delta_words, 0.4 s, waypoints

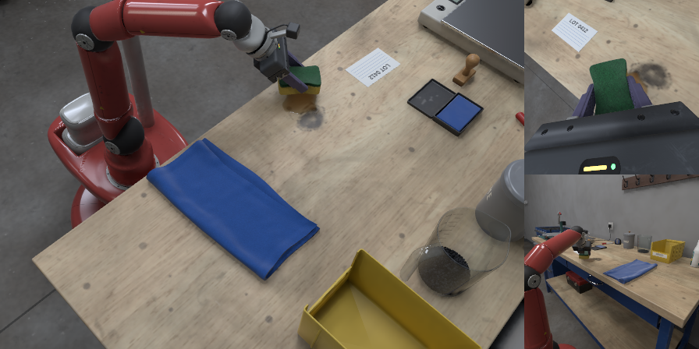R 135 828 826, 70 71 3, 5 0 -100, 53. Camera 1778, 5 83 56, 100 -6 0

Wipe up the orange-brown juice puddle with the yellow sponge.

R left 10 down 2 away 8 tipaway 0 close 1
